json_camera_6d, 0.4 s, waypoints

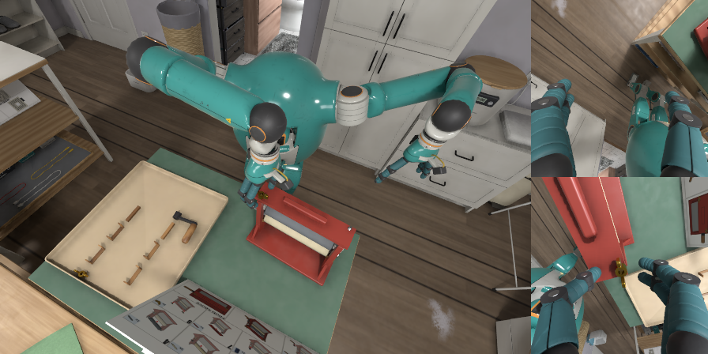R -9 40 643, -5 58 81, -71 55 -44, 52, tips 0 -35 145, 12 34 146, -12 34 146. L 415 -4 769, -5 58 81, -97 15 -17, 126, tips 0 75 145, 12 -74 147, -12 -74 147. Base. Camera 782, 5 -58 -81
{"right": {"position": [-0.009, 0.040, 0.643], "rotation": [0.703, 0.597, -0.387, -0.709, 0.551, -0.440], "gripper": 0.052, "thumb": [0.000, -0.035, 0.145], "index": [0.012, 0.034, 0.146], "middle": [-0.012, 0.034, 0.146]}, "left": {"position": [0.415, -0.004, 0.769], "rotation": [0.221, 0.798, -0.561, -0.974, 0.151, -0.170], "gripper": 0.126, "thumb": [0.000, 0.075, 0.145], "index": [0.012, -0.074, 0.147], "middle": [-0.012, -0.074, 0.147]}, "base": [0.000, 0.000, 0.000]}

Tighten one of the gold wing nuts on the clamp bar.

{"right": {"position": [-0.010, 0.038, 0.643], "rotation": [0.980, 0.185, -0.075, -0.194, 0.790, -0.582], "gripper": 0.053, "thumb": [0.000, -0.035, 0.145], "index": [0.012, 0.035, 0.147], "middle": [-0.012, 0.034, 0.146]}, "left": {"position": [0.415, -0.004, 0.769], "rotation": [0.221, 0.798, -0.561, -0.974, 0.151, -0.170], "gripper": 0.126, "thumb": [0.000, 0.075, 0.145], "index": [0.012, -0.074, 0.147], "middle": [-0.012, -0.074, 0.147]}, "base": [0.000, 0.000, 0.000]}
